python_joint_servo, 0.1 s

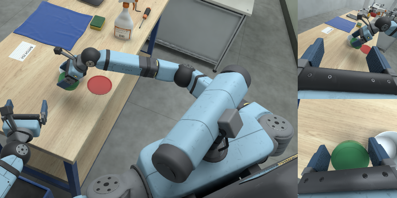R joints 74 -8 -74 64 -114 57 0, 654 264 1033, 25 61 -75, 93 -37 1, 84. L joints 53 110 -66 143 -37 -20 -51, 440 420 1180, 94 -34 -7, -34 -94 1, 94. Torso joints 305. Camera -109 378 1926, 48 -37 -79, -42 -89 16
right.servo_j([1.288, -0.148, -1.295, 1.118, -1.981, 0.997, 0.001])
right.gripper.move(0.084)
left.servo_j([0.932, 1.920, -1.153, 2.494, -0.651, -0.345, -0.887])
left.gripper.move(0.094)
torso.move(0.305)

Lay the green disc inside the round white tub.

right.servo_j([1.265, -0.099, -1.244, 1.099, -1.989, 0.869, -0.038])
right.gripper.move(0.078)
left.servo_j([0.933, 1.921, -1.155, 2.494, -0.653, -0.345, -0.885])
